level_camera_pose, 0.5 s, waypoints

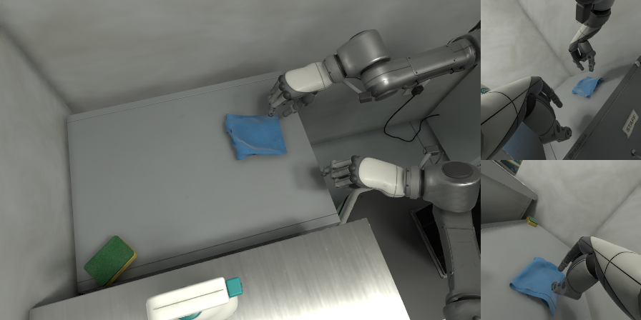R 100 703 445, -37 92 -9, -90 -38 -22, 13, tips 15 30 134, 16 71 135, 7 47 80, -11 43 71. L 226 725 282, -49 87 12, 84 50 -19, 29, tips 13 -20 134, 17 -82 136, 7 -47 80, -11 -44 71. Camera 1504, 0 91 41, 100 -1 0
R525676361463592491410462478013t500500500i500500500m500500500r500500500 L557681321451587512584550481029t500500500i500500500m500500500r500500500

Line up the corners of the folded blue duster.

R541686365431570485431429485013i499500500m500500499
